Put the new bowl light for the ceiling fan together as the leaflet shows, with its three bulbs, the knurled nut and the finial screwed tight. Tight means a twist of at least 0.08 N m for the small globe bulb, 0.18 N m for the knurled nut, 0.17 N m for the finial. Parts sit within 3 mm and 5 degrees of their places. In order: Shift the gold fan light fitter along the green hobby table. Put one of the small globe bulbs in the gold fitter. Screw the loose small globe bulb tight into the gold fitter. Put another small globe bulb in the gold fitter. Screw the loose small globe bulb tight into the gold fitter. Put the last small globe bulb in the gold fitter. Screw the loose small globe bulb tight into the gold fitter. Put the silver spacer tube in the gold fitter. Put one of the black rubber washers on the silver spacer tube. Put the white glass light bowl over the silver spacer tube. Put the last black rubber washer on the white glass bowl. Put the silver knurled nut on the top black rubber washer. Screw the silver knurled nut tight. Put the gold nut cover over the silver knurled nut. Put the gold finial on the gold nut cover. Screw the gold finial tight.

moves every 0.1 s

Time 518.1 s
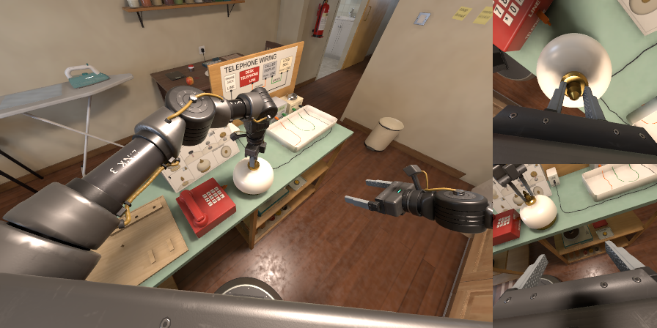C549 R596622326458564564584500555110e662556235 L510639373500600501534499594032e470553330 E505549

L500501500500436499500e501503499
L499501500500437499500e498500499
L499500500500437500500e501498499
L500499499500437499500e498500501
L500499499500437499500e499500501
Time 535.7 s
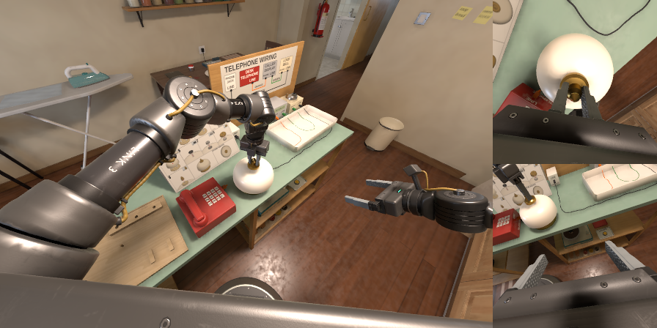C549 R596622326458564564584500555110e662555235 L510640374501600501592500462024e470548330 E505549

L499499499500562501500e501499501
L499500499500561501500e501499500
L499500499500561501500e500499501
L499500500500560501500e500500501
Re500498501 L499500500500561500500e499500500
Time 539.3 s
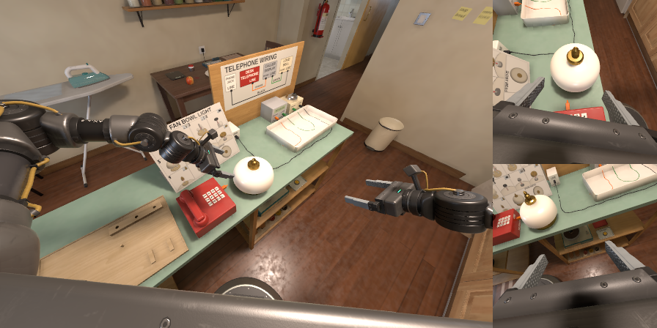C549 R596622326458564564584500555110e662555235 L482622356560571537542511410110e382555317 E505549

L480497488495489485500
L489499493497495492500
hold
hold
hold
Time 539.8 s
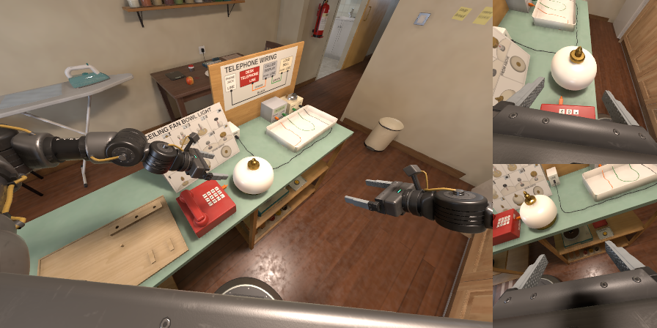C549 R596622326458564564584500555110e662555235 L476622353565564540552500415110e372560309 E505549

hold
hold
hold
hold
hold
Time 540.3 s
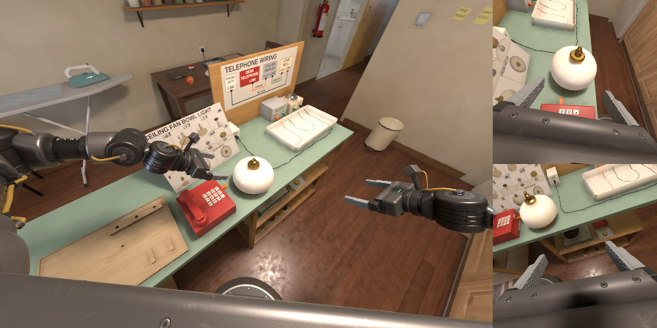C549 R596622326458564564584500555110e662555235 L476622353565564540552500415110e372560309 E505549

hold
hold
hold
hold
hold
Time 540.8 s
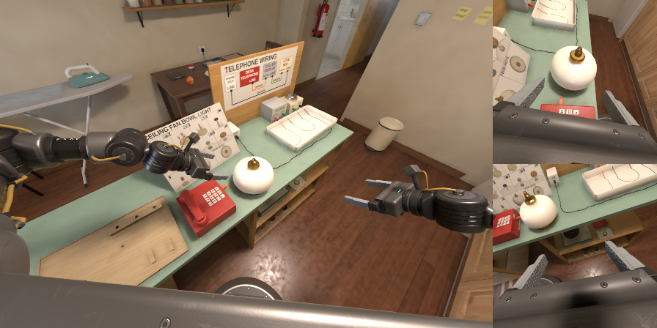C549 R596622326458564564584500555110e662555235 L476622353565564540552500415110e372560309 E505549

hold
hold
hold
hold
hold
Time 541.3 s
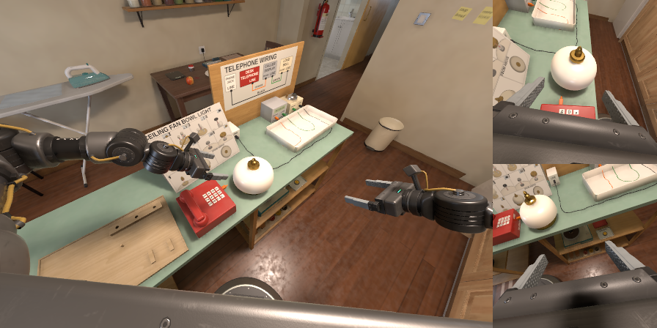C549 R596622326458564564584500555110e662555235 L476622353565564540552500415110e372560309 E505549

done
